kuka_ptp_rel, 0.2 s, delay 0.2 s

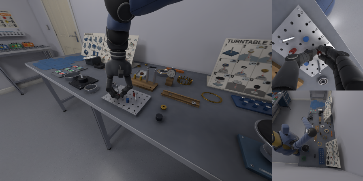R joints 142 20 -108 124 -56 40 101, 518 59 39, -1 8 -100, -15 99 8, 2, tips 0 -12 176, 15 10 177, -15 13 178. Torso joints 279. Base. Head -3 34. Camera 142 -7 314, 83 -4 -56, -5 -100 0

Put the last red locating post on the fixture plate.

PTP_REL {A1 0.06, A2 0.00, A3 0.05, A4 -0.05, A5 -0.04, A6 0.10, A7 -0.01}
GRIP(4.1)
SET_thumb({thumb_x 0.0, thumb_y -8.8, thumb_z 1.5})
SET_index({index_x 0.0, index_y 7.7, index_z 1.8})
SET_middle({middle_x 0.0, middle_y 8.1, middle_z 1.1})
